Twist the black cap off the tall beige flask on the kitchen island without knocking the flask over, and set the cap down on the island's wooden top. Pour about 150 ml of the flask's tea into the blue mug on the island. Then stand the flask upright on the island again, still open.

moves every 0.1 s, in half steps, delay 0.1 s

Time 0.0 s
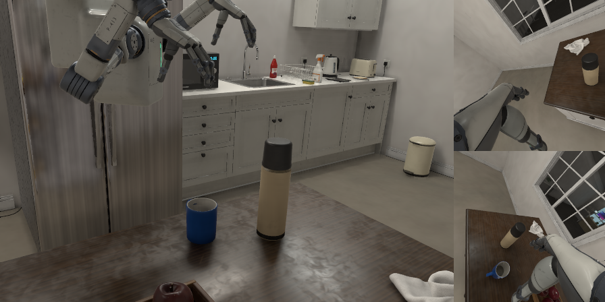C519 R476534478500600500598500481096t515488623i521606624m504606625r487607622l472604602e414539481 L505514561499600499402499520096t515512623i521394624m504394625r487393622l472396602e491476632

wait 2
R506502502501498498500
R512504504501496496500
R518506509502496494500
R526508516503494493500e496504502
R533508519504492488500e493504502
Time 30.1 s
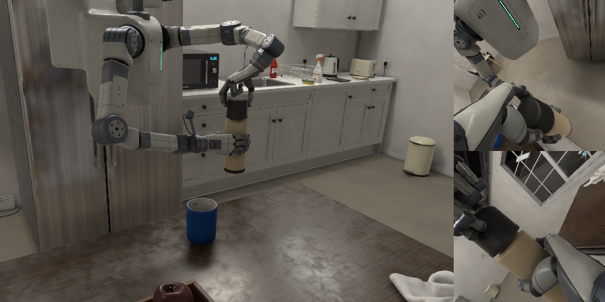C519 R514595579558505581581495442054t515513624i521582625m504581625r487583621l472587608e419577512 L511565573501600501600499504065t515493624i524413626m507413625r490457556l478458551e504510627

L499498502500462500500
L499496502499464502500
L499496502499464502500
L498498499500464500500
L498498499500464500500
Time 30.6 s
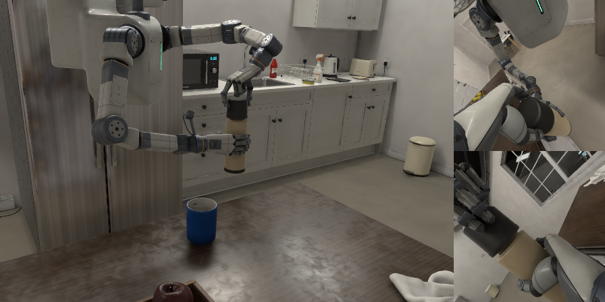C519 R514595579558505581581495442054t515513624i521582625m504581625r487583621l472587608e419577512 L512564573500600501593499538065t516493624i524413626m506413625r490457556l478458551e505509637

L499498502500464500500
L499498502499464502500
L499496502499464502500
L499496502500464500500
L498496499500464500500
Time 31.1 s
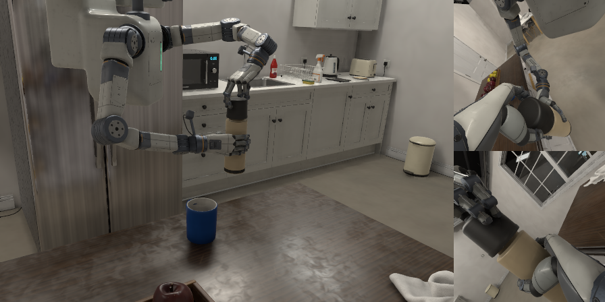C519 R514595579558505581581495442054t515513624i521582625m504581625r487583621l472587608e419577512 L512564573500600501575499567065t516493624i524413626m506413625r490457556l478458551e504507646

L498498499500464500500
L500496500500464500500
L499496502500464500500
L497496500498464499500
L498496499500462500500
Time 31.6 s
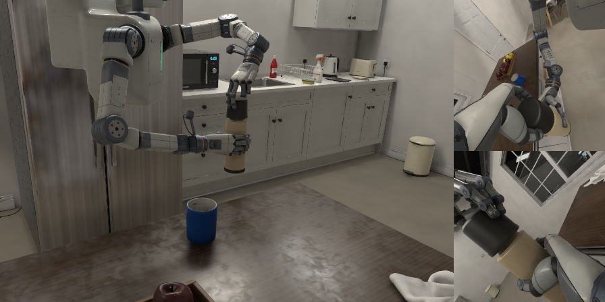C519 R514595579558505581581495442054t516513624i521582625m504581625r487583621l472587608e419577512 L512564573500600502551499586065t516493624i524413626m506413625r490457556l478458551e501503653

L500496500499464502500
L500496500499464502500
L497496500500464500500
L497496500500466500500
L498496499500470500500
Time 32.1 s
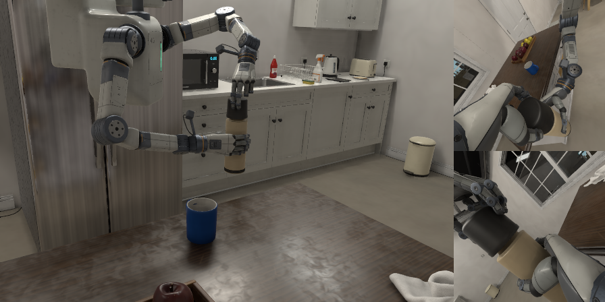C519 R514595579558505581581495442054t516513624i521582625m504581625r487583621l472587608e419577512 L513564573499600501515499599065t516493624i524413626m506413625r490457556l478458551e498497657

L500496500500476500500t504451486i498527496
L500496500500482500500
L500496500500488500500
L500496500500494500500
hold
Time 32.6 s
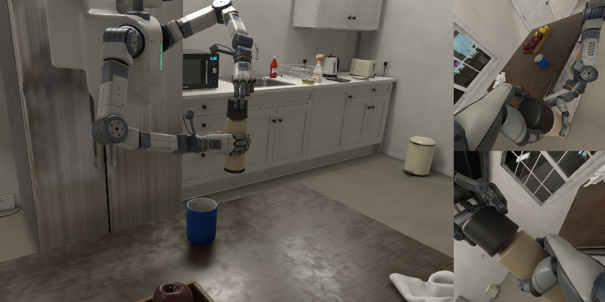C519 R514595579558505581581495442054t516513624i521582625m504581625r487583621l472587608e419577512 L513564573498600501495499600065t515493624i524413626m506413625r490457556l478458551e495489656

hold
L500500500
hold
hold
hold
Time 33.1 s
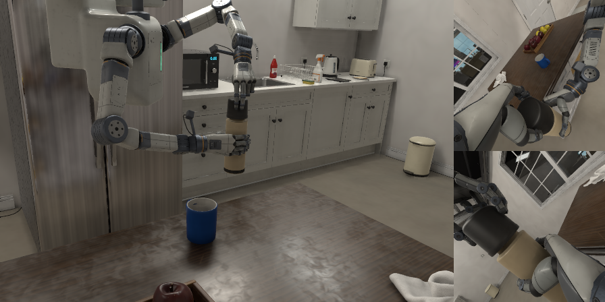C519 R514595579558506581581495442054t516513624i521582625m504581625r487583621l472587608e419577512 L513564573498600501494499600065t515493624i524413626m506413625r490457556l478458551e495489656

L500500500
Rt501546486i501479498
hold
hold
hold
